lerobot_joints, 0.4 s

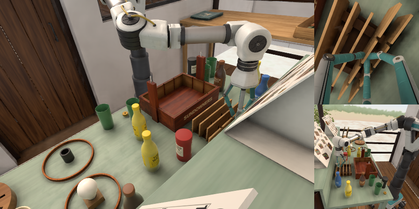R joints 57 37 -62 71 63 -87 48, 661 -332 76, 0 0 -100, 94 -33 0, 0, tips 0 -9 198, 3 3 198, -4 3 198. Torso joints 495. Base. Camera 697 -929 566, -44 67 -60, 87 48 -9
{"j1.pos": 57.2, "j2.pos": 37.2, "j3.pos": -62.4, "j4.pos": 71.4, "j5.pos": 63.5, "j6.pos": -87.4, "j7.pos": 47.7, "grip.pos": 0, "thumb_x.pos": 0.0, "thumb_y.pos": -9.3, "thumb_z.pos": 197.8, "index_x.pos": 2.7, "index_y.pos": 3.4, "index_z.pos": 198.5, "middle_x.pos": -4.1, "middle_y.pos": 3.4, "middle_z.pos": 197.9, "t1.pos": 494.6, "forward.pos": 0.0, "left.pos": 0.0, "turn_left.pos": 0.0}

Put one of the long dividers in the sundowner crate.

{"j1.pos": 59.0, "j2.pos": 38.5, "j3.pos": -61.5, "j4.pos": 74.5, "j5.pos": 64.5, "j6.pos": -91.0, "j7.pos": 48.9, "grip.pos": 29, "thumb_x.pos": 0.0, "thumb_y.pos": 20.7, "thumb_z.pos": 184.1, "index_x.pos": -33.6, "index_y.pos": -18.9, "index_z.pos": 174.9, "middle_x.pos": 31.6, "middle_y.pos": -18.7, "middle_z.pos": 175.4, "t1.pos": 494.0, "forward.pos": 0.0, "left.pos": 0.0, "turn_left.pos": 0.0}
